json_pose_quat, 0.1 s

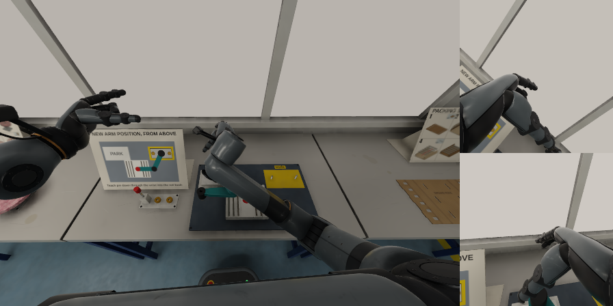R 576 33 270, 40 48 -79, 87 -48 15, 96, tips 17 -13 122, 29 106 123, 6 107 125, -18 107 121. L 477 225 479, 55 -82 -17, -83 -56 -1, 71, tips 17 13 122, 29 -105 124, 6 -44 75, -13 -40 67. Base. Head -4 49. Camera 128 -5 688, 66 -4 -75, -7 -100 0
{"right": {"position": [0.576, 0.033, 0.270], "rotation": [0.103, -0.802, -0.500, -0.311], "gripper": 0.096, "thumb": [0.017, -0.013, 0.122], "index": [0.029, 0.106, 0.123], "middle": [0.006, 0.107, 0.125], "ring": [-0.018, 0.107, 0.121]}, "left": {"position": [0.477, 0.225, 0.479], "rotation": [0.298, 0.673, -0.364, 0.571], "gripper": 0.071, "thumb": [0.017, 0.013, 0.122], "index": [0.029, -0.105, 0.124], "middle": [0.006, -0.044, 0.075], "ring": [-0.013, -0.040, 0.067]}, "base": [0.000, 0.000, 0.000], "head": [-0.065, 0.852]}

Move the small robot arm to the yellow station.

{"right": {"position": [0.561, 0.036, 0.254], "rotation": [0.106, -0.844, -0.440, -0.286], "index": [0.029, 0.106, 0.124]}, "left": {"index": [0.029, -0.105, 0.123], "middle": [0.006, -0.044, 0.076]}, "head": [-0.067, 0.852]}
